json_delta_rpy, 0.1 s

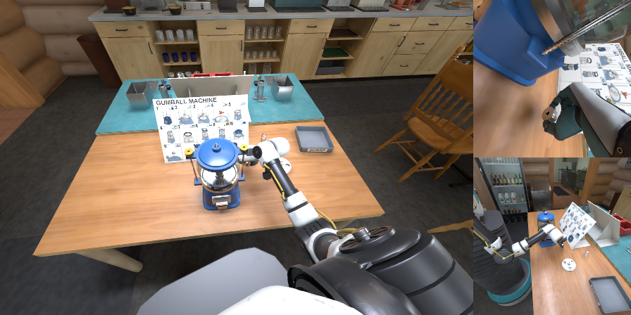R 522 -306 52, 28 -21 -94, 59 81 0, 14, tips 15 27 124, 16 66 125, 6 45 62, -10 43 56, -22 42 51. Base. Head -25 48. Camera 83 -37 711, 57 -28 -77, -42 -91 2

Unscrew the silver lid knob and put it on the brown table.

{"arm": {"position": {"x": -14.4, "y": -3.9, "z": -0.1}, "rotation": {"roll": 0.1, "pitch": 0.2, "yaw": -3.4}, "grip": 0.00}}
